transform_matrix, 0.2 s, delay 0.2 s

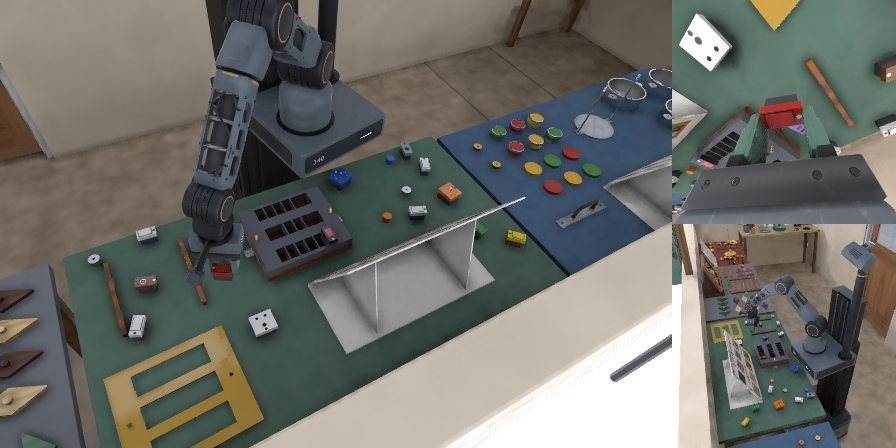R 314 -418 120, 0 -1 -100, -67 -74 0, 44. Base. Camera 837 -615 919, -45 44 -78, 65 76 6
matrix: 0.744 -0.668 0.002 0.314 -0.668 -0.744 -0.006 -0.418 0.005 0.003 -1.000 0.120; gripper: 0.044
base: 0.000 0.000 0.000

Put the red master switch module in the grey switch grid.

matrix: 0.999 0.051 -0.001 0.327 0.051 -0.999 -0.001 -0.332 -0.001 0.001 -1.000 0.119; gripper: 0.036
